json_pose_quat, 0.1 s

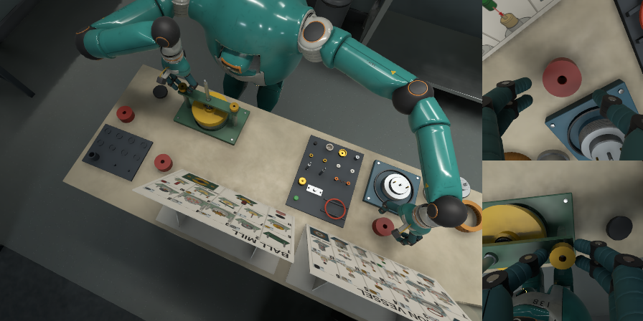R 332 -122 142, 0 -2 -100, -6 -100 2, 31, tips 0 -26 146, 12 21 147, -12 22 147. L 479 660 66, 0 0 -100, -59 -81 0, 73, tips 0 45 145, 12 -45 146, -12 -45 146. Base. Camera 756 271 917, -31 -13 -94, -39 92 0
{"right": {"position": [0.332, -0.122, 0.142], "rotation": [0.009, 0.999, -0.031, 0.003], "gripper": 0.031, "thumb": [0.000, -0.026, 0.146], "index": [0.012, 0.021, 0.147], "middle": [-0.012, 0.022, 0.147]}, "left": {"position": [0.479, 0.660, 0.066], "rotation": [0.000, 0.951, -0.310, -0.001], "gripper": 0.073, "thumb": [0.000, 0.045, 0.145], "index": [0.012, -0.045, 0.146], "middle": [-0.012, -0.045, 0.146]}, "base": [0.000, 0.000, 0.000]}

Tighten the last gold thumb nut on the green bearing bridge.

{"right": {"position": [0.333, -0.122, 0.141], "rotation": [0.009, 0.996, 0.091, 0.004], "thumb": [0.000, -0.025, 0.146], "index": [0.012, 0.022, 0.147], "middle": [-0.012, 0.024, 0.146]}, "left": {"position": [0.480, 0.660, 0.066], "gripper": 0.074}}
